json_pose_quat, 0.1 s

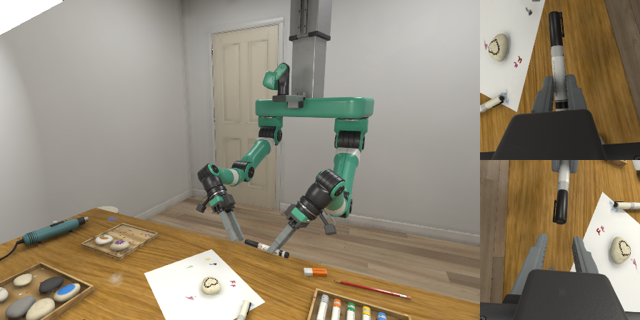R 546 62 60, 18 72 -68, 92 12 37, 32. L 527 190 61, 40 -45 -80, -91 -12 -39, 15. Base. Camera 1082 560 468, -73 -65 -22, -67 75 -1
{"right": {"position": [0.546, 0.062, 0.060], "rotation": [0.156, -0.547, -0.733, -0.371], "gripper": 0.032}, "left": {"position": [0.527, 0.190, 0.061], "rotation": [0.021, 0.678, -0.662, 0.319], "gripper": 0.015}, "base": [0.000, 0.000, 0.000]}

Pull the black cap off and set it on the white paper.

{"right": {"position": [0.544, 0.076, 0.060], "gripper": 0.031}, "left": {"rotation": [0.022, 0.678, -0.662, 0.319], "gripper": 0.000}}
